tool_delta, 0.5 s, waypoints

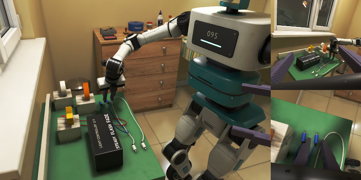R -134 590 924, -19 91 38, 90 0 43, 29. L 267 286 413, -87 7 49, 44 -34 83, 128. Base. Camera 1366, 1 50 87, 100 -2 0

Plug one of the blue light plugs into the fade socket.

R499499522499500502492 B500500500
